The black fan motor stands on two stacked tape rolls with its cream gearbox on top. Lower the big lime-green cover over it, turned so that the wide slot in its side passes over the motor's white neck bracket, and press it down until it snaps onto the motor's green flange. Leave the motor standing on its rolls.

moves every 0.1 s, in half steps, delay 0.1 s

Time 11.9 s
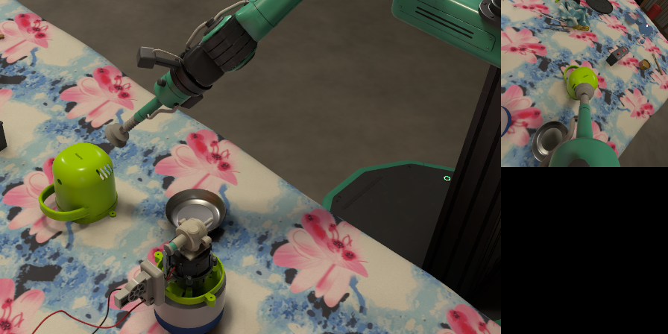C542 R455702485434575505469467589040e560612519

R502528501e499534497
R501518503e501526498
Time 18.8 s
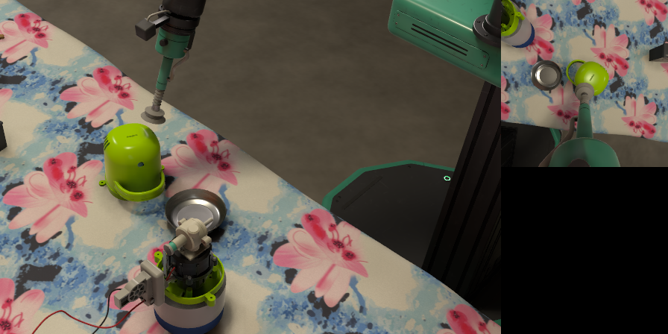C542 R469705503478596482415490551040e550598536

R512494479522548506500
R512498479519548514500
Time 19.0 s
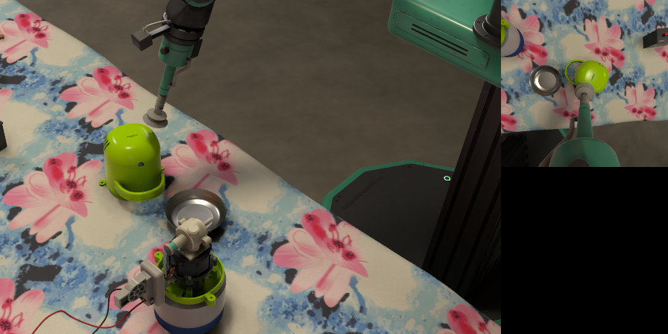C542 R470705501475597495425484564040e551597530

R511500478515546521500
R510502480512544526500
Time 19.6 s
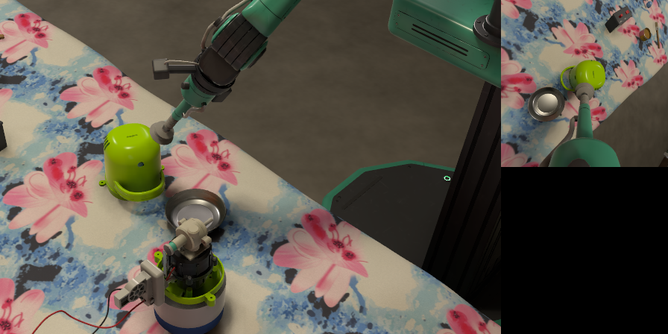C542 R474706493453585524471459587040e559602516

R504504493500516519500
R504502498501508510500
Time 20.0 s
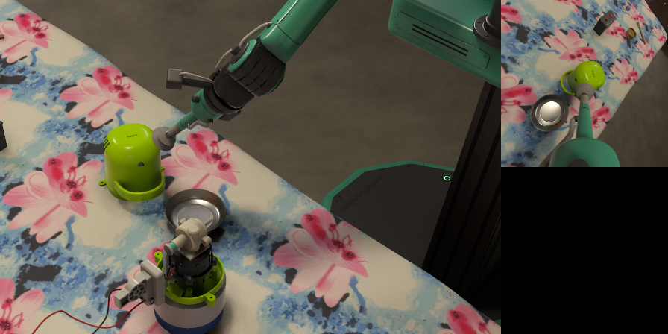C542 R474707492446579529484456589040e563607512

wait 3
R500500504
hold
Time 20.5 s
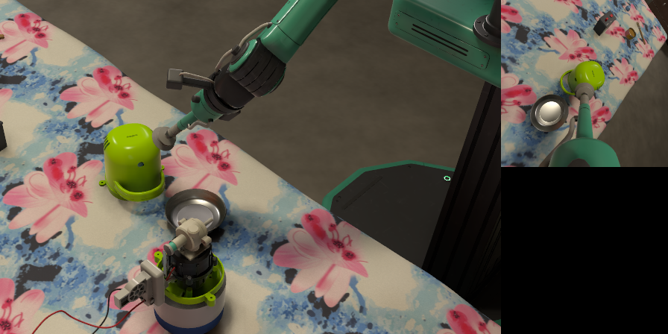C542 R474707492446579529484456589040e563607512

hold
hold
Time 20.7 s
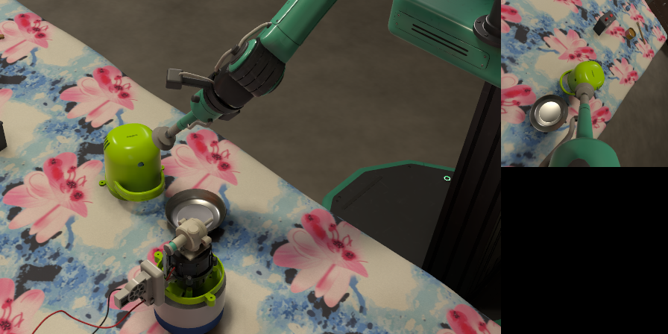C542 R474707492446579529484456589040e563607513

R493508508501500503460
R483518516503502507500
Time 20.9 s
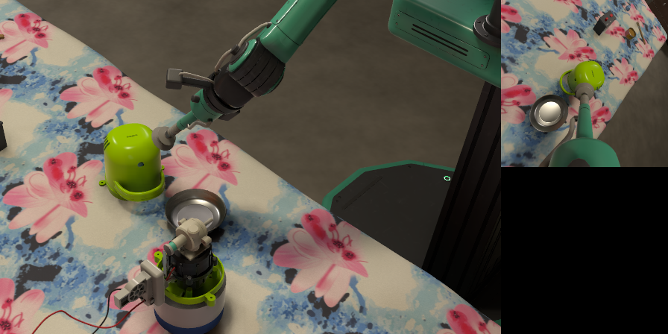C542 R474707492446579529484456589040e563607513

R479528520505502508500
R475528518502500508500
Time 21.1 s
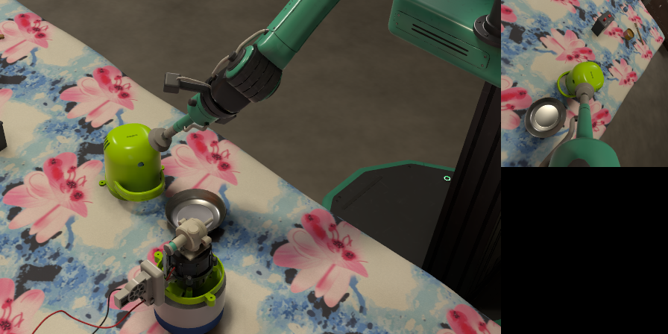C542 R471710494444577531486454588000e562610513

R481524516501500505500
R486518512
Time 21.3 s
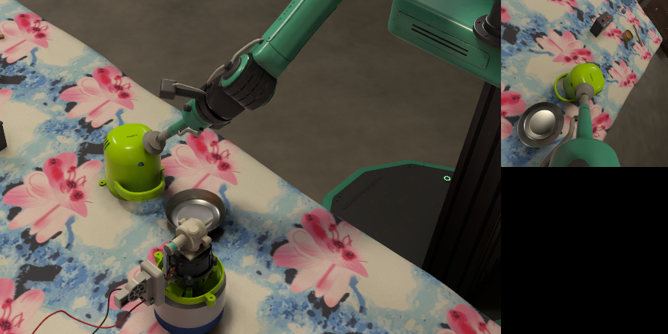C542 R469713496442575532488453588000e560614513

R490510508501500503500
R495506504
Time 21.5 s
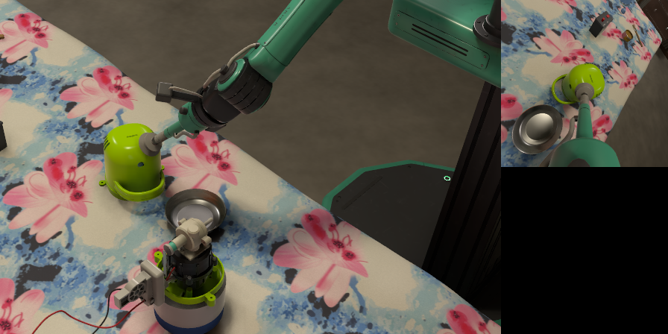C542 R467715497442575532488453587000e559616513

hold
R496500502
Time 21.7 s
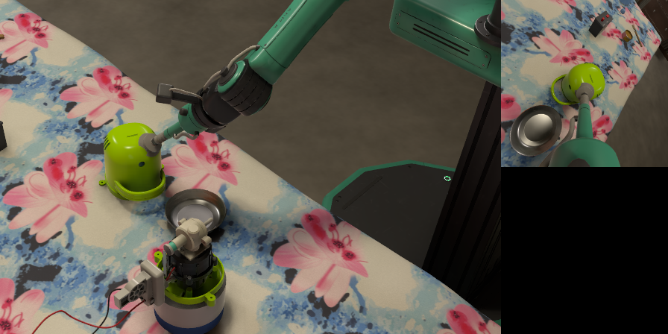C542 R467715497441574532488453587000e559618513

hold
R499502502
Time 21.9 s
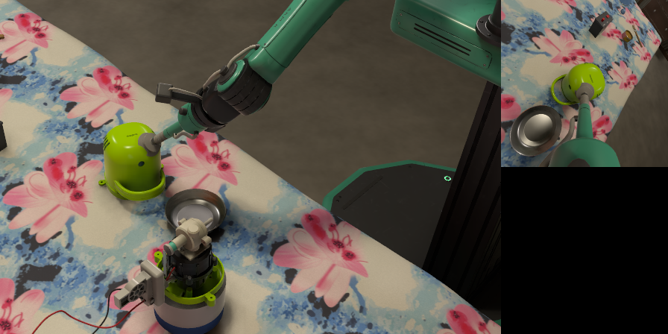C542 R467716498442574532488453587000e559618513

hold
hold
R498500499
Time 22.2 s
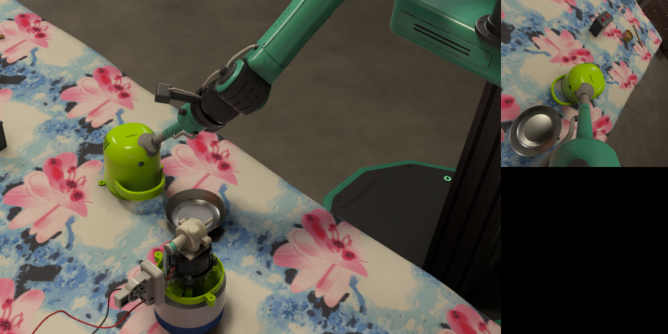C542 R467716498442575532488453587000e559618513

hold
R498500499
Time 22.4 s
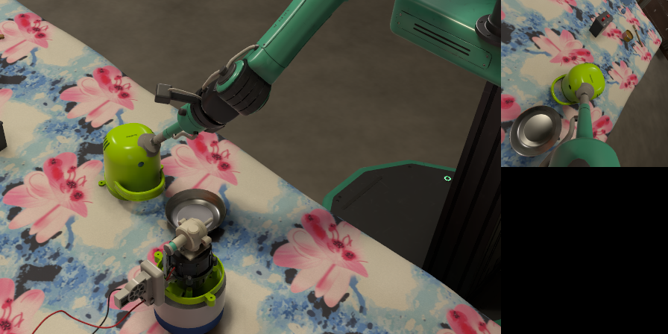C542 R467716497442575532488453587000e559618513

hold
hold
R500490500500498500500
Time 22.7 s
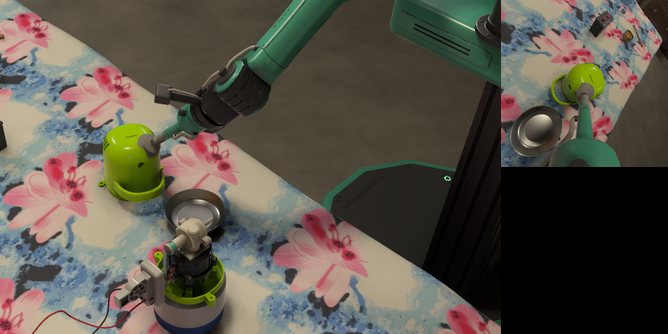C542 R467716497442575532488453587000e559618513

R500478500500494500500
R500460496498486499500
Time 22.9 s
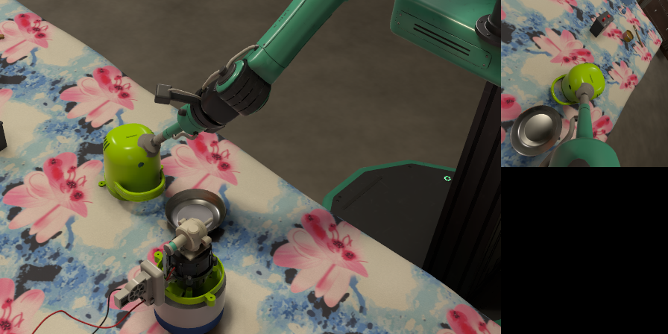C542 R467715497442575532487453587000e559617513

R502442492496478495500
R507420485496468491500
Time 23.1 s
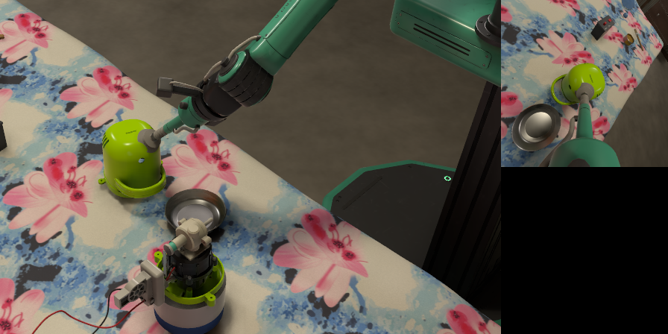C542 R467711497441575528482453586000e560613514

R510410480497458486500
R509406473497454482500
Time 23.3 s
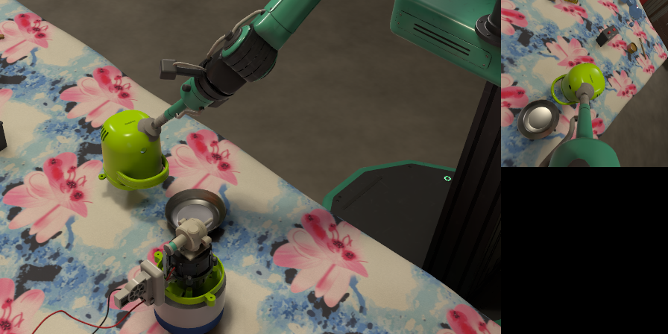C542 R468703495440578520470455584000e562603517

R511410467499454483500
R514414462500452484500
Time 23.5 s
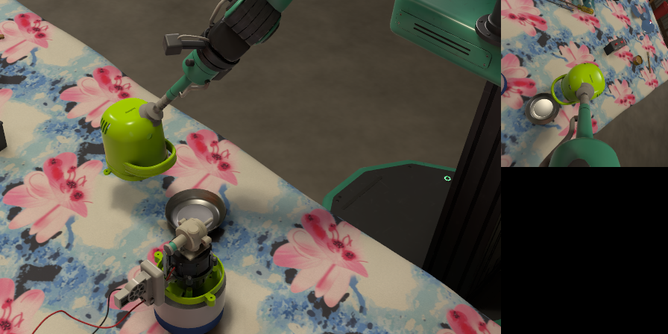C542 R469692492443582509452459578000e563591521

R516418458500450484500
R516422454501450487500
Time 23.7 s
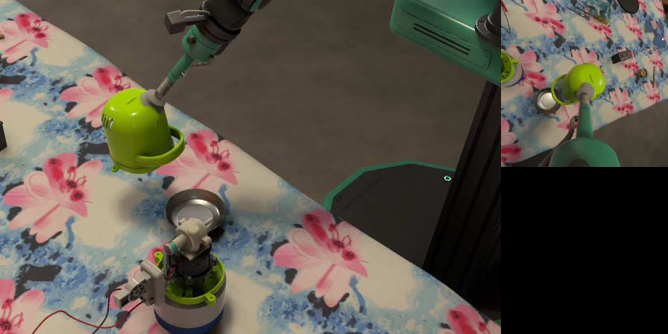C542 R471683488448585499436462567000e564582523

R518430450502450489500
R519438446501448491500
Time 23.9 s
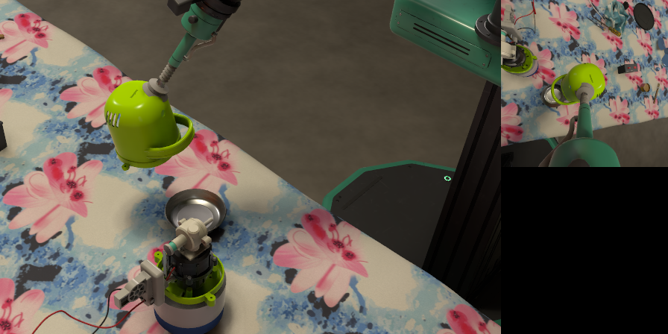C542 R473674483454588490423465553000e565576525

R519446441499446495500
R522458441497446501500
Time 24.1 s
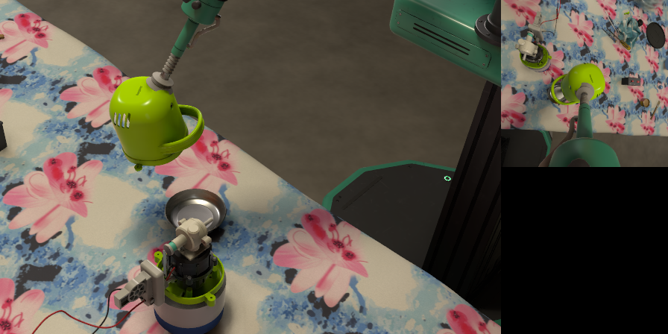C542 R475667477460590482412468536000e566574525

R524468437494446506500
R525478436490448508500
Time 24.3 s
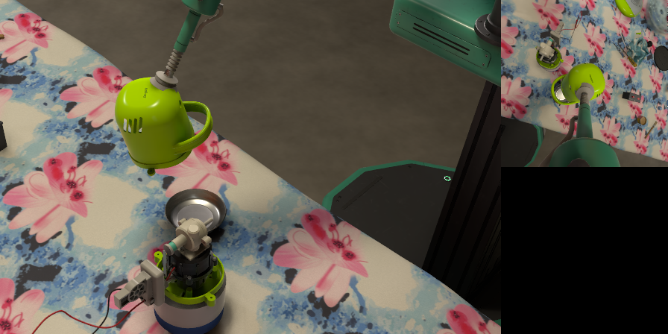C542 R478662470465590474407469517000e566572525

R522490436487450511500
R523502435482450510500
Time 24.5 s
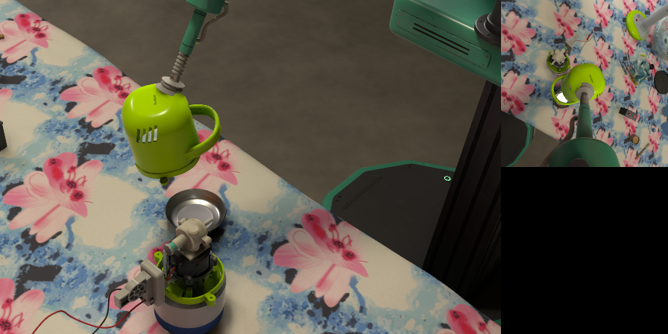C542 R481659463469588465406466499000e567572525

R525508436480450509500
R522510436481452507500
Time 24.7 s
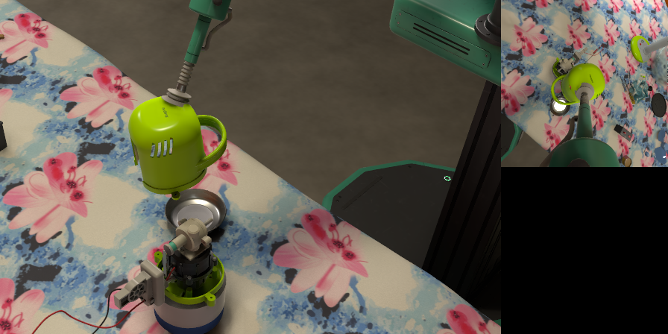C542 R484659455473585454409462483000e566574524

R520510440481456505500
R518510450484466504500
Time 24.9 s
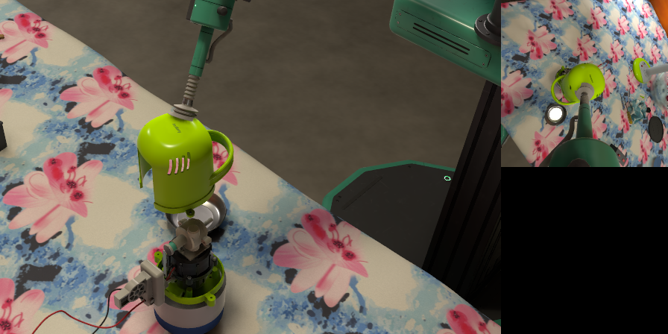C542 R487660448480581445414458469000e564577523

R512508465489476503500
R507504481493486500500
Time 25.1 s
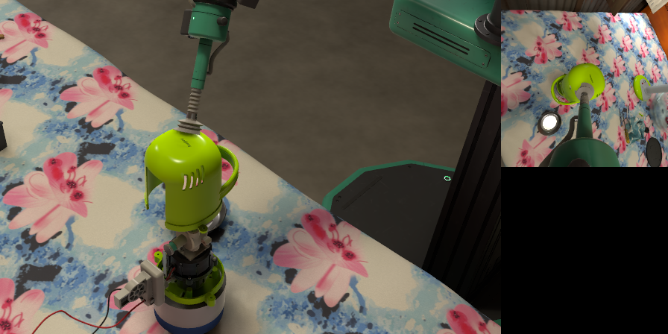C542 R489661442487577438420455460000e562581522

hold
hold
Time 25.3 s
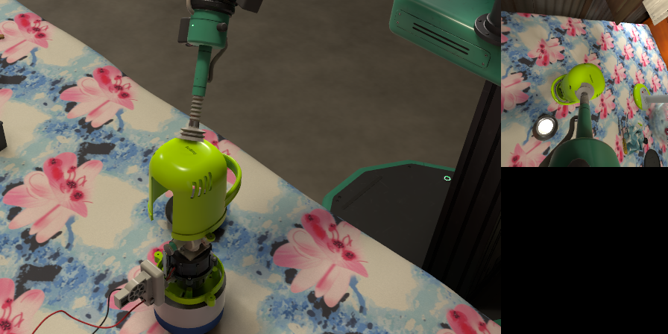C542 R490662440491576436423454456000e561583521

R501502498
R502506497
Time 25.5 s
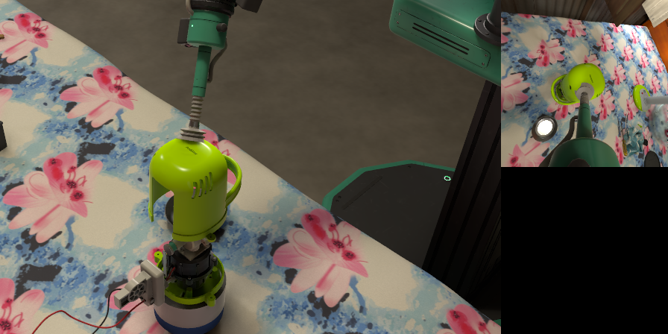C542 R490662440491576435423454456000e560583522

R503512495497500498500
R503518495
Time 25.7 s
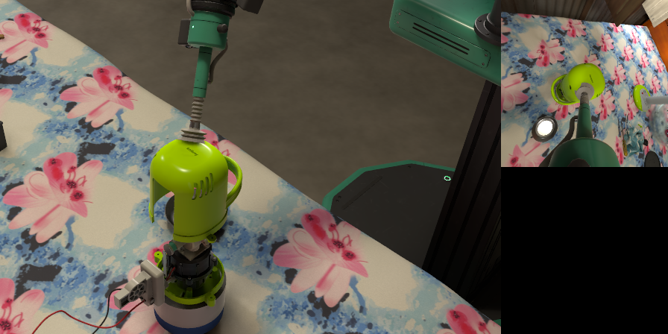C542 R490662440491576435423454456000e561583521

R500526496497502498500
R500532496
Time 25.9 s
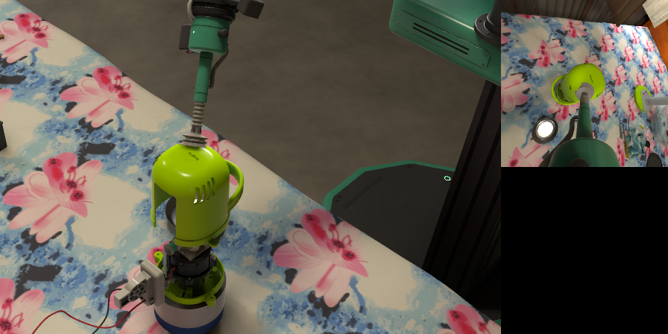C542 R490664439492575435423454457000e560584521

R501542498
R500548500
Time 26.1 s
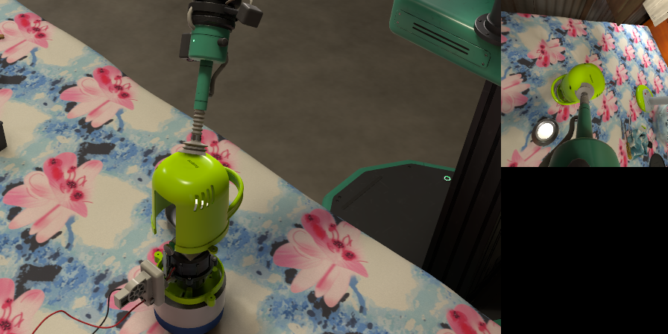C542 R491668439492575434422454457000e560586521

R498556499
R498556499
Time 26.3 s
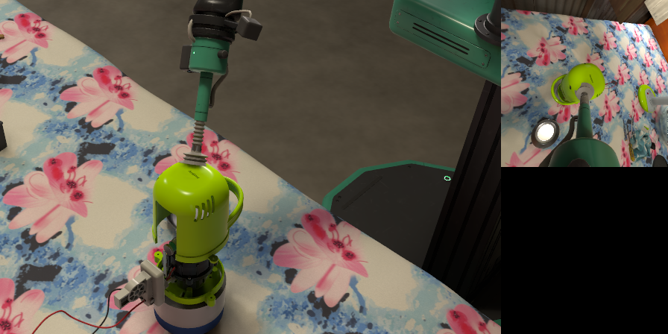C542 R491673439492575434422454457000e559589520

R500554500
R500548500
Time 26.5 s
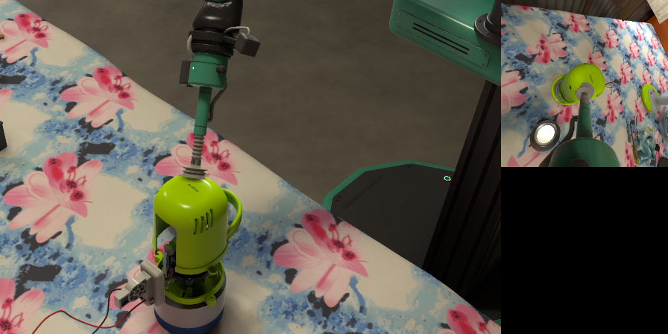C542 R491680439492575434422454457000e557592519

R498536499
R498524499
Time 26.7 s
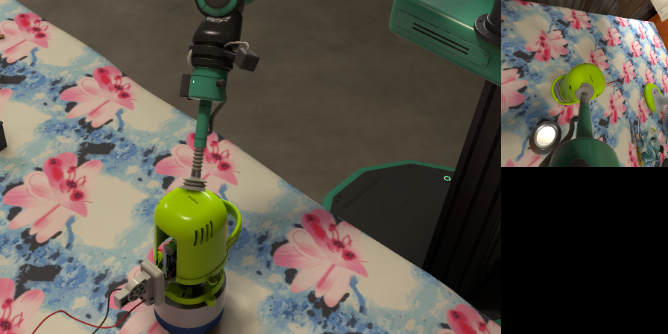C542 R491685439492575434422454457000e556596519

R500512500
hold
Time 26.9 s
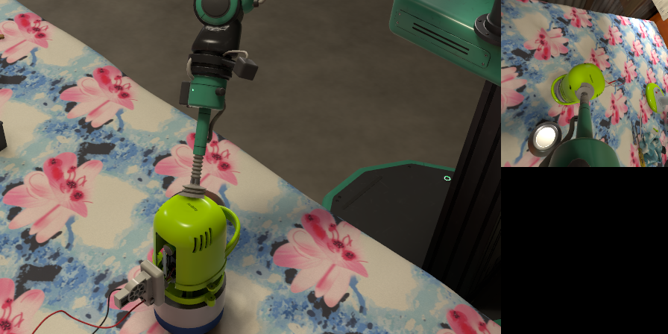C542 R490688439492575434422454457000e556597519

hold
hold
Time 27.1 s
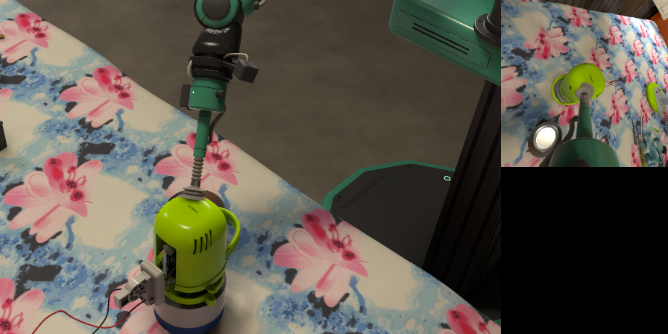C542 R491689439491575434422454457000e556598519

R501502498
R499504497501500498500
R498508499
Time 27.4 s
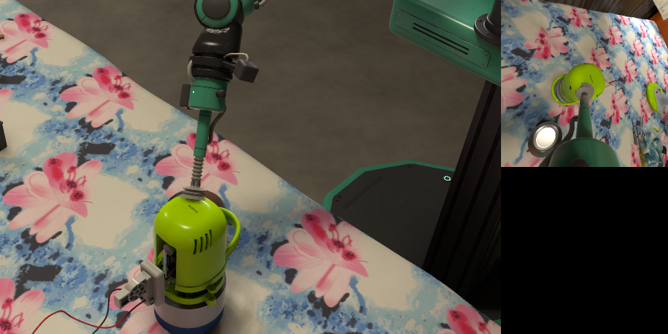C542 R491689439491575434422454457000e556598519

R500510500
R500512500
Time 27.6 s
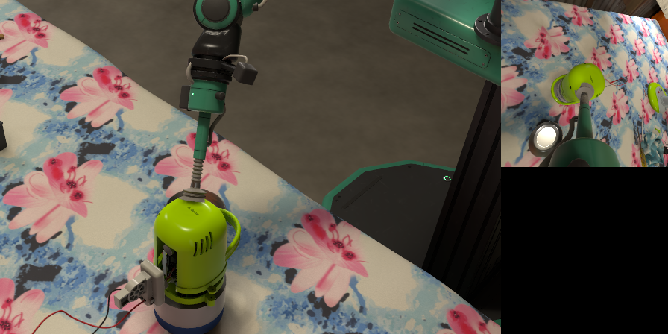C542 R491690439492576435422455457000e556598518

R498514499
R498514499
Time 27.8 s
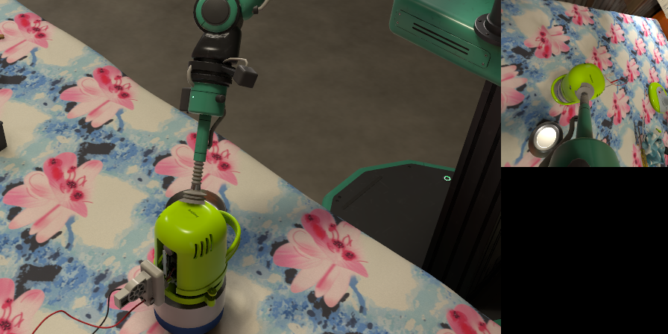C542 R491691439492576435422455457000e555599518

R500510500
R500508500
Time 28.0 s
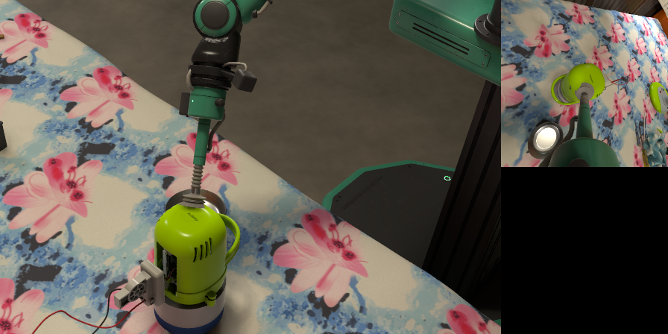C542 R491693439492576435422455457000e555601518

R500506500
hold
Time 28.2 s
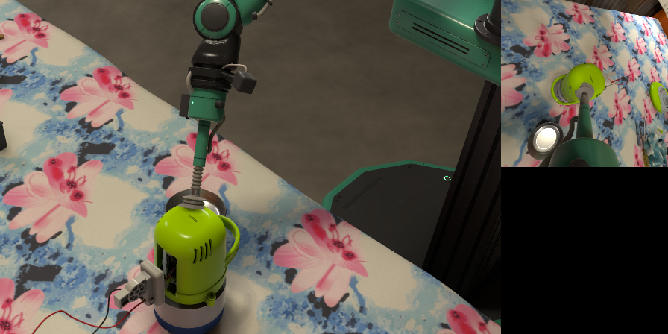C542 R491693439492576435422455457000e555601518

hold
R501502498503500499530
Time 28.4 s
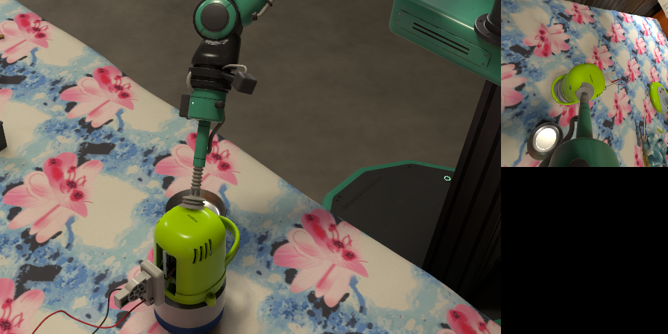C542 R490693439492575435422454457000e555601518

R501500498
hold
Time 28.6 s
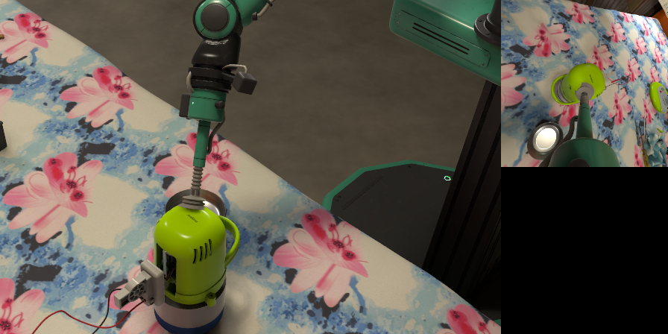C542 R490693439492576436422455457000e555601518

R501496503
R504486509
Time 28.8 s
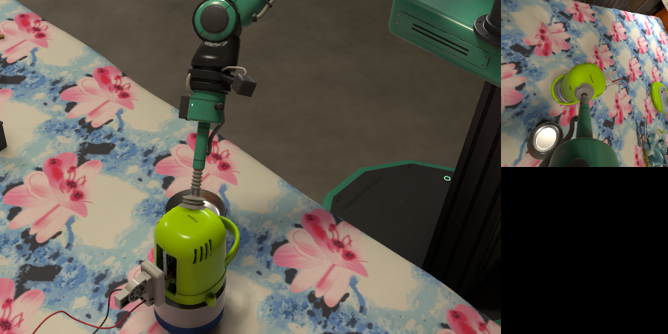C542 R490694439492576436422455456040e555601518

R506476518
R511464528506500501500
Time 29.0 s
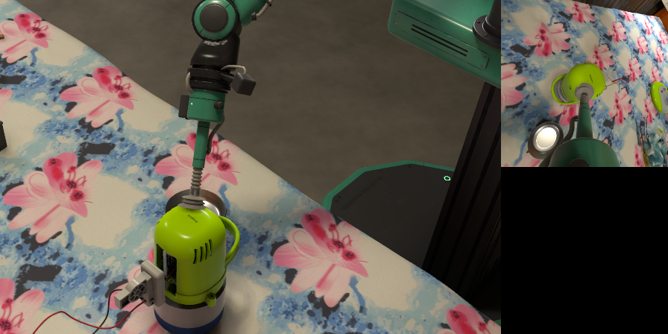C542 R490693439492576436422455456040e555599518

R519448537514502504500
R531436545523504505500
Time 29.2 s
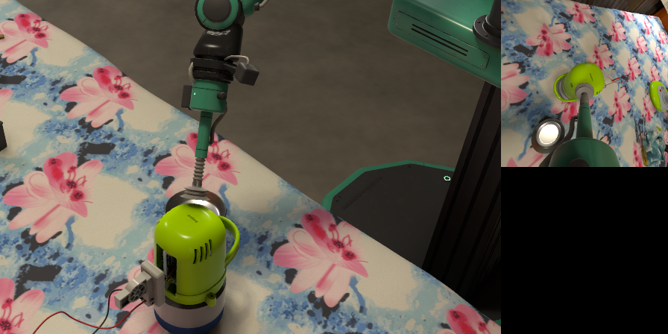C542 R491689442491577437422455456040e557595520

R538432549529504506500
R531442542526502507500
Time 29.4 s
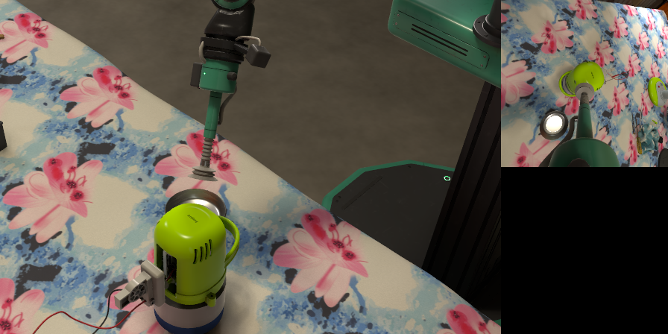C542 R495683447489582444422457454040e562586521

R523460531521502504500
R513480517513502501500
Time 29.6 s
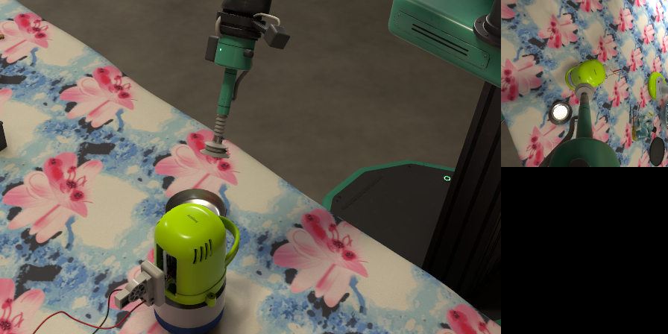C542 R498676452486586452423460450040e567578522

R504492505
hold
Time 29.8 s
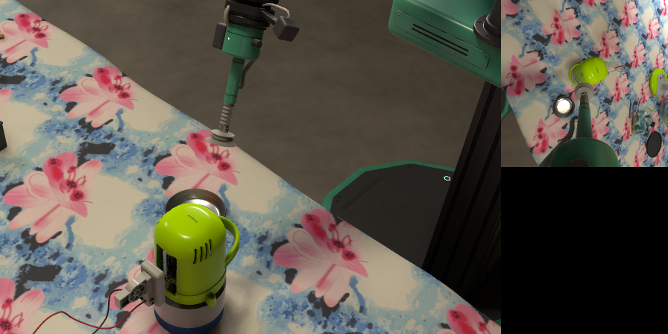C542 R500674454484589457423462449040e569575523

hold
hold
